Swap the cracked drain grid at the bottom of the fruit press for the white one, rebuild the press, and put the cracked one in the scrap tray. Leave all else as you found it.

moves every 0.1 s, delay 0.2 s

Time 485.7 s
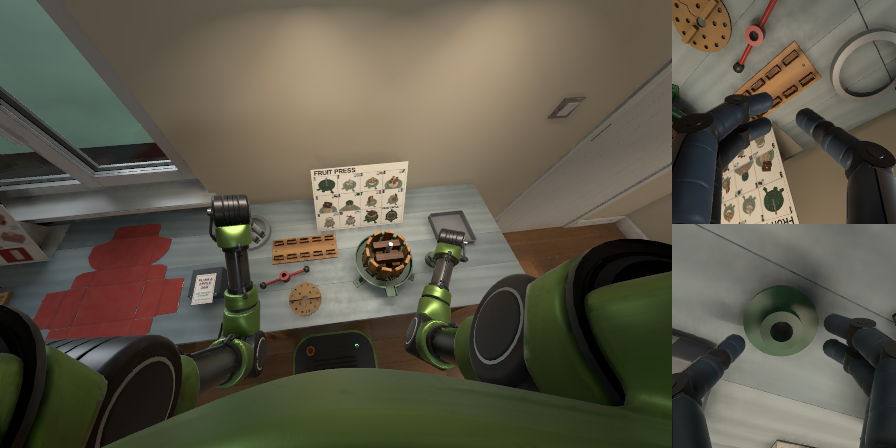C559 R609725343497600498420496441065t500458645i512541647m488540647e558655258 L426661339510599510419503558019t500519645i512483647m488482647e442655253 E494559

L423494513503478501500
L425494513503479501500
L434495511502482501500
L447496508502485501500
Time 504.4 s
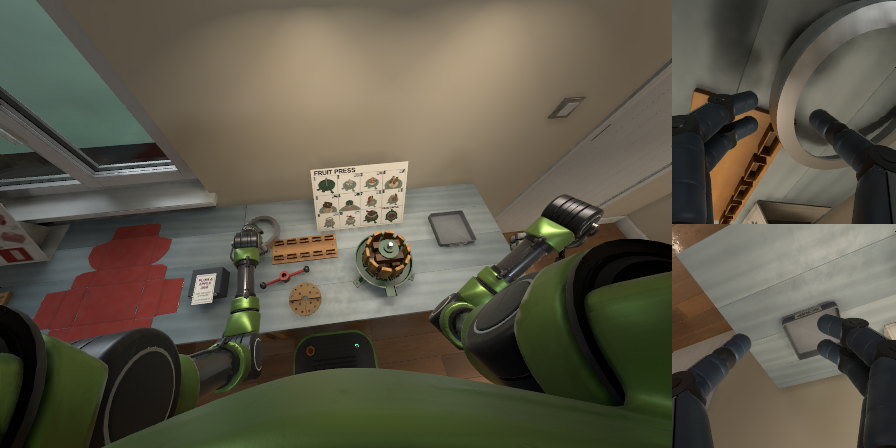C559 R649659323503599517402500518055t500463646i512535647m488536647e575651269 L419723358503599515456488589038t500528645i512473647m488473647e441655250 E494559

L500508500t500495500i500505500m500505500
Lt500495500i500505500m500505500
Lt500495500i500505500m500505500
L499500499t500495500i500505500m500505500
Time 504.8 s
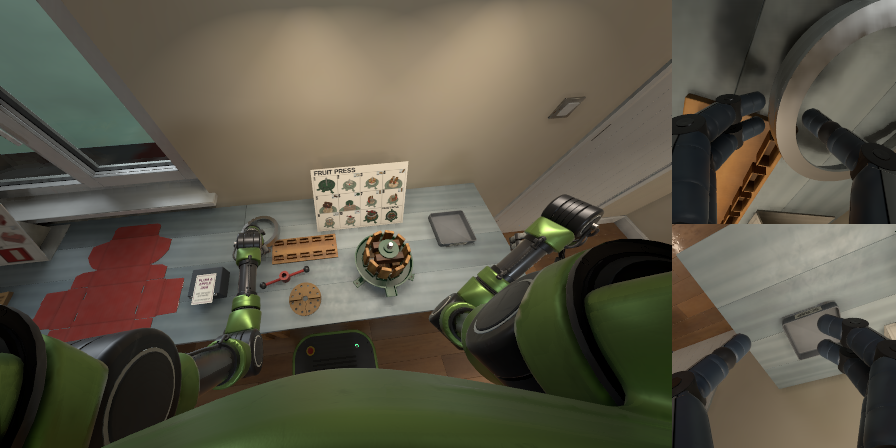C559 R649659323503599517402500518055t500463646i512535647m488536647e575651269 L419726358502599514456488589027t500523645i512478647m488478647e441655251 E494559

Lt500495500i500505500m500505500
Lt500495500i500505500m500505500
Lt500495500i500501500m500501500
Lt500496499i500504499m500503499
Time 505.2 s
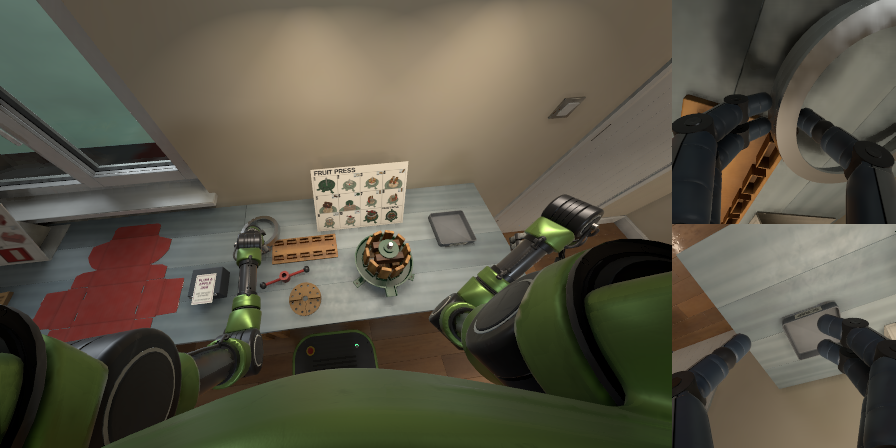C559 R649659323503599517402500518055t500463646i512535647m488536647e575651269 L419727358502599514456488589017t500517646i512483647m488483647e441655251 E494559

Lt500488495i500510496m500510496
L499498499t500481490i500517493m500517493
L499495499t500479489i500519492m500518492
L499491500t500479489m500518493
L500487499
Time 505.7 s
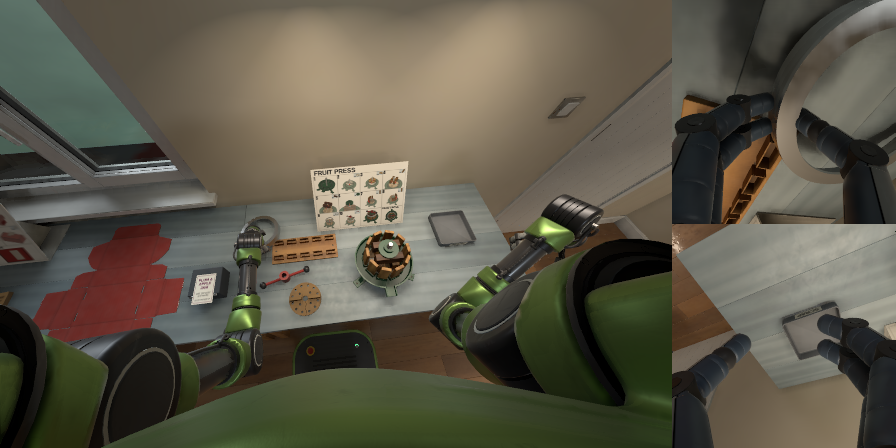C559 R649659323503599517402500518055t500463646i512535647m488536647e575651269 L419727358502599514456488589012t500514645i512485646m488485646e441655251 E494559

L500483499
L500478499
L501469499501501500500
L504462498
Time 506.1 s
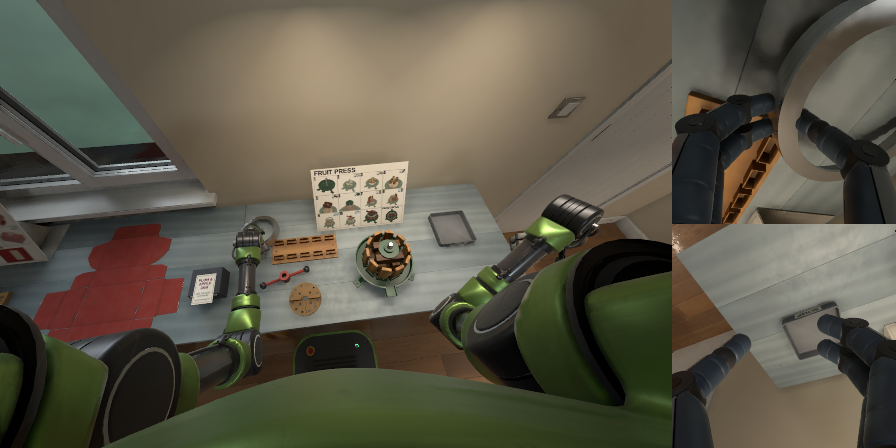C559 R649659323503599517402500518055t500463646i512535647m488536647e575651269 L420723358503599514456489589012t500514645i512485646m488486646e441655251 E494559

L516454494502504501500
L530451489502507502500
L545453485502511502500
L555458482502513502500
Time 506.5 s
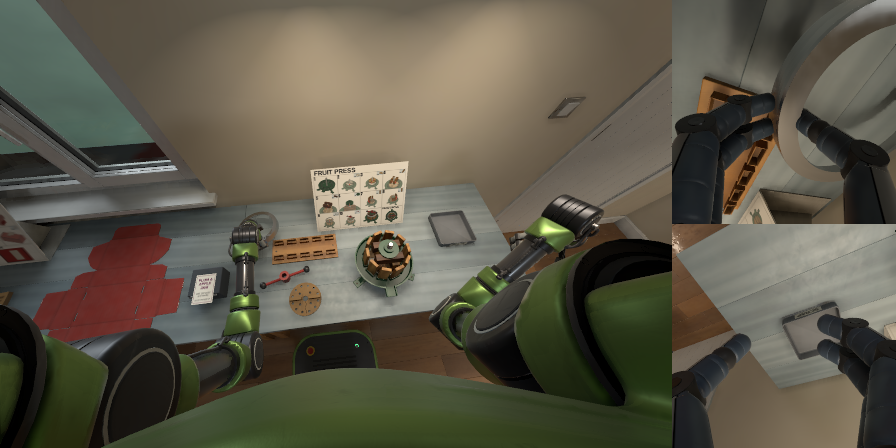C559 R649659322503599517402500518055t500463646i512535647m488536647e575651268 L422712357503599514458489590012t500514645i512485646m488486646e442655247 E494559

L562465481502514502500
L565470479503515502500
L567473478503515502500
L569474477503516501500
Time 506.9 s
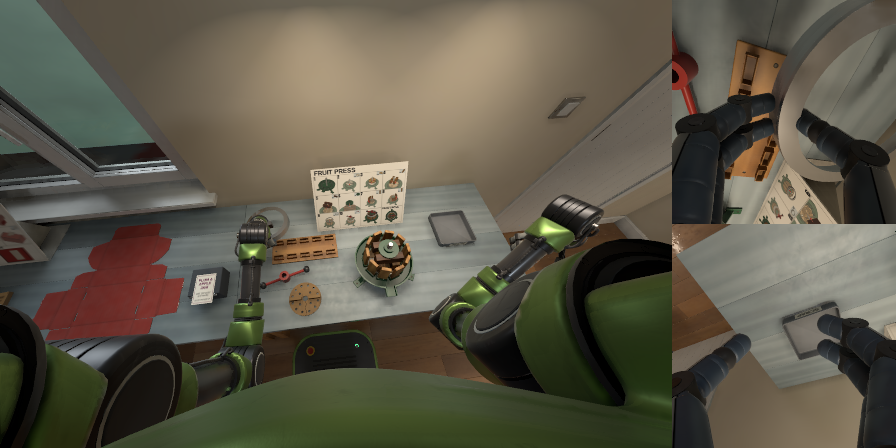C559 R649659323503599517402500518055t500463646i512535647m488536647e575651269 L439700353502599515470487594012t500514645i512485646m488486646e443656241 E494559

L569475477503516501500t500478489i500516494m500515494
L568475477503516501500
L566477477503516501500
L565477477503516501500
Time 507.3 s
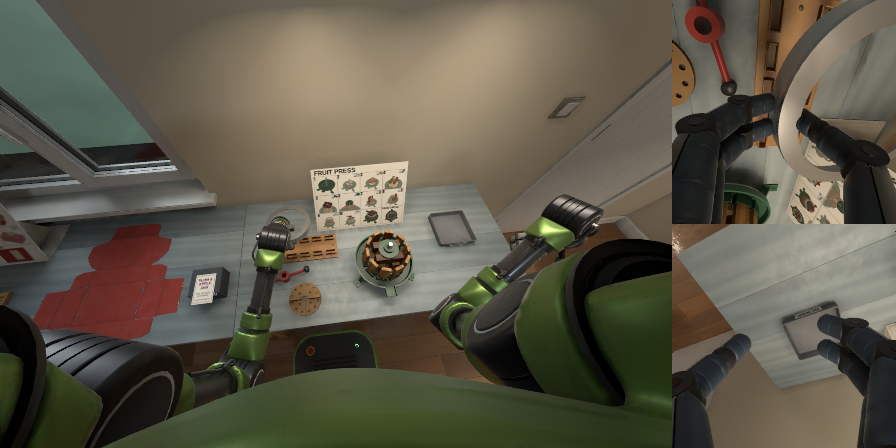C559 R649659323503599517402500518055t500463646i512535647m488536647e575651269 L460692346503599517487484598012t500514645i512485646m488486646e442656236 E494559

L565478477503516501500
L565477476503516501500
L566477476503516500500
L567476476504516500500
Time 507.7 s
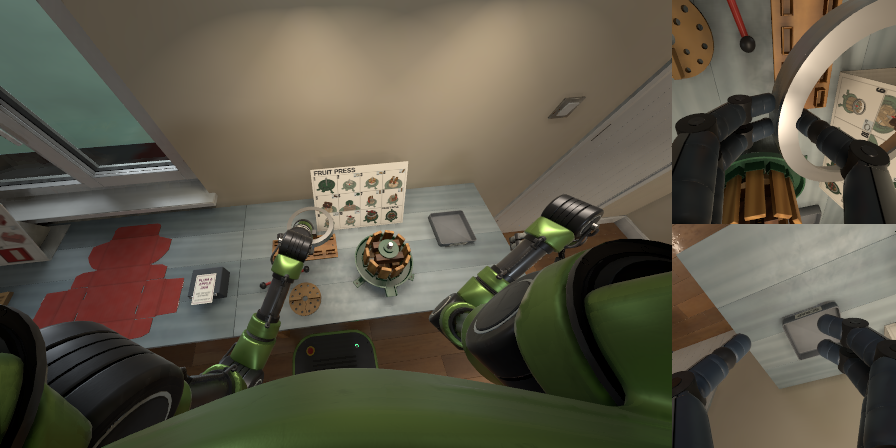C559 R649659323503599517402500518055t500463646i512535647m488536647e575651269 L480685339504598518504482598012t500514645i512485646m488486646e441656236 E494559

L568475476504516500500
L569474476504516500500
L570476476503516500500
L570480477503516500500
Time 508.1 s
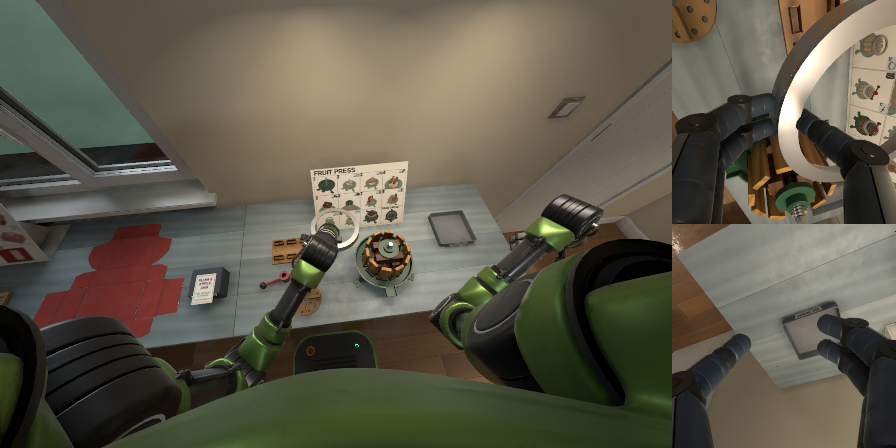C559 R649659323503599517402500518055t500463646i512535647m488536647e575651269 L501678332506598520520479596012t500514645i512485646m488486646e444656240 E494559

L569489477503516500500
L567499477504516500500
L559516479503514499500
L548530482503511499500
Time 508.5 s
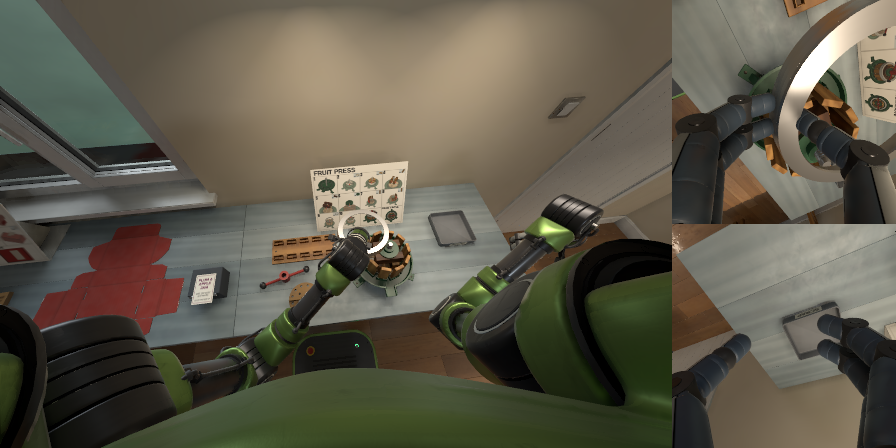C559 R649659323503599517402500518055t500463646i512535647m488536647e575651269 L523673325509597521536477590011t500514645i512485646m488486646e451655246 E494559

L531538488502507499500
L516538493
L506528497
hold
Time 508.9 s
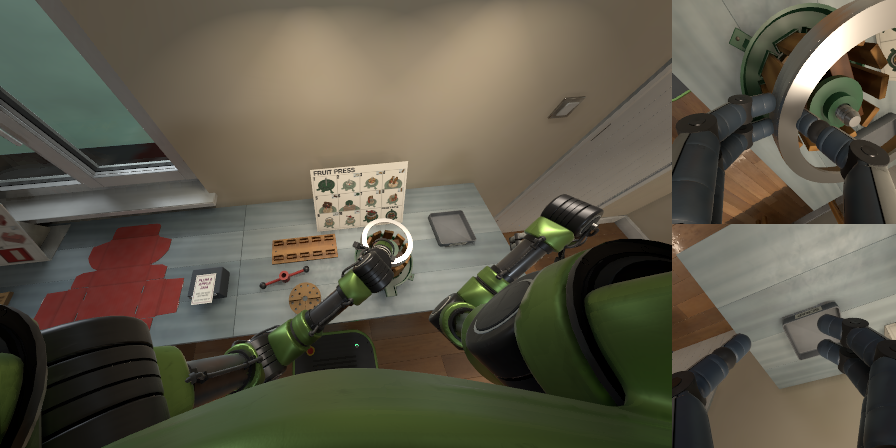C559 R648659323503599517402500518055t500463646i512535647m488536647e575651269 L537682320511597522547476585011t500514645i512486646m488486646e454655246 E494559

hold
hold
hold
L499499499502500498500
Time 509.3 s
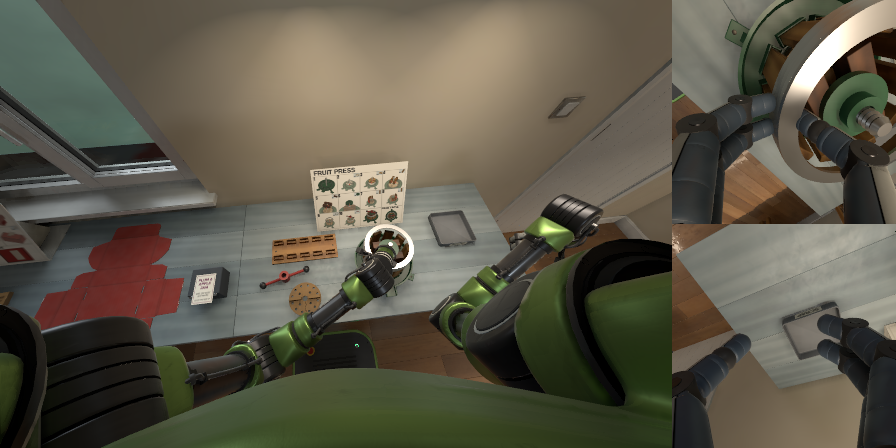C559 R649659323503599517402500518055t500463646i512535647m488536647e575651269 L539688320511597522547476585011t500514645i512486646m488486646e453655246 E494559

L499498499
hold
hold
hold
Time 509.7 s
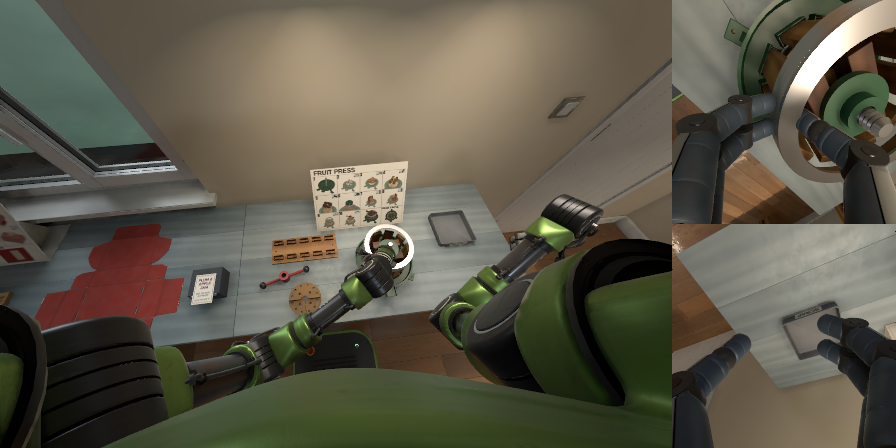C559 R649659323503599517402500518055t500463646i512535647m488536647e575651269 L538688320512597522547475585011t500514645i512486646m488486646e452655245 E494559

hold
L500499498
L500501497501500498500
L501503497501500497500
L500504497
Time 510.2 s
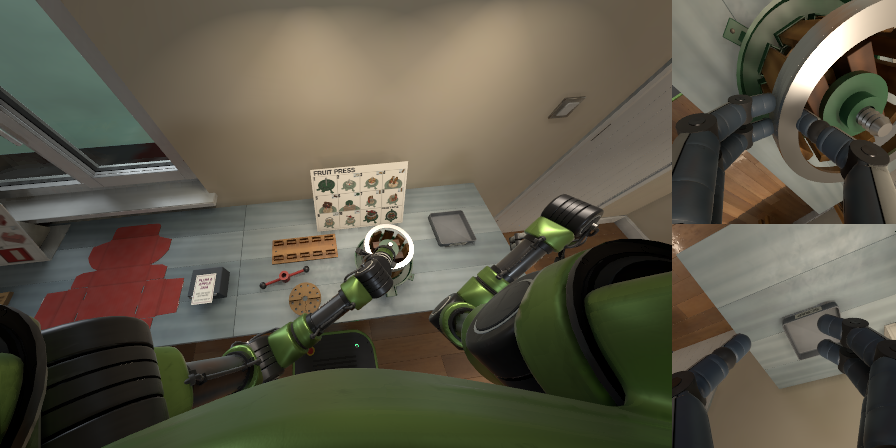C559 R649659323503599517402500518055t500463646i512535647m488536647e575651269 L539688320512597522547474585011t500514645i512486646m488486646e452655245 E494559

L500504498
L499505499t500478488i500515495m500515495
L499505499
L498505499
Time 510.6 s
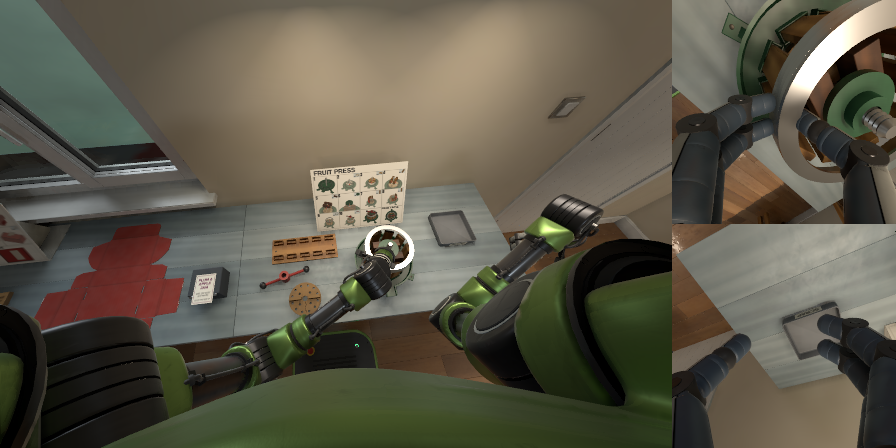C559 R649659323503599517402500518055t500463646i512535647m488536647e575651269 L539690319514596522546474585011t500514645i512486646m488486646e452655245 E494559

L499505499
L499505499
L499505498
L498505498
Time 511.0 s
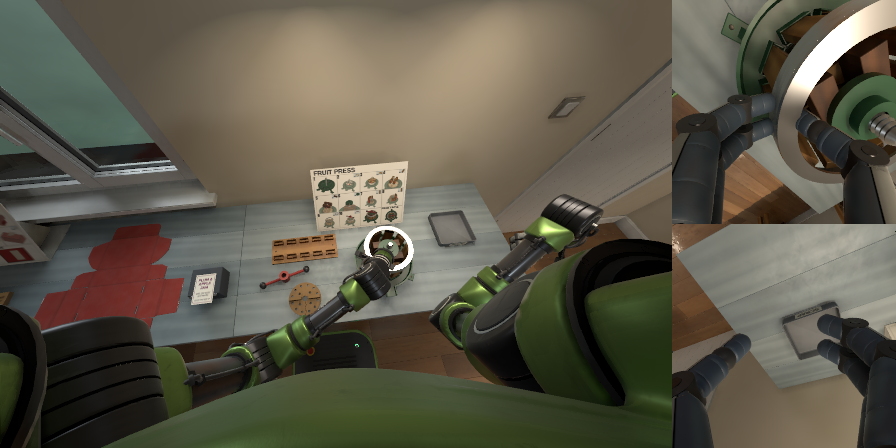C559 R649659323503599517402500518055t500463646i512535647m488536647e575651269 L539692320514596522546474585011t500514645i512485646m488486646e451655245 E494559

L498505498
L498505499
L499504499
hold
